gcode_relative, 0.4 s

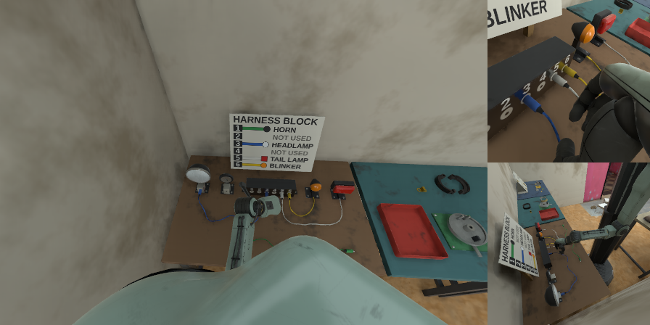R 267 -450 64, 27 -14 -95, -62 -78 -5, 15, tips 22 32 129, 23 80 131, 8 52 90, -13 48 79. Base. Head -51 52. Camera 77 -58 942, 39 -48 -79, -78 -63 0

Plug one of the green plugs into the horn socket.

G91 G1 X-4.0 Y29.3 Z-0.2 A1.0 B2.4 C16.0 S14.7
